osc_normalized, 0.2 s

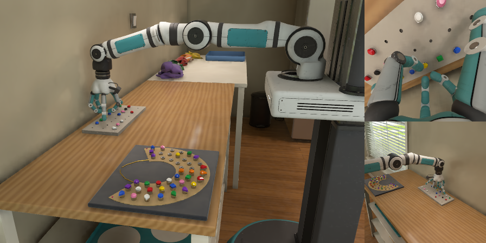R 822 -70 40, 4 0 -100, 99 9 4, 22, tips 0 -19 133, 112 -36 129, 11 15 133, -11 16 133, -113 -37 129. Base. Camera 257 1076 444, 18 -92 -34, -98 -19 -1

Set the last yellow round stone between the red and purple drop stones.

[-0.006, -0.007, -0.096, 0.000, 0.000, 0.000, 0.72, 0.000, 0.000, 0.000, 0.000, 0.000, 0.000, 0.000, 0.000, 0.000, 0.000, 0.000, 0.000, 0.000, 0.000, 0.000, 0.000, 0.000, 0.000]
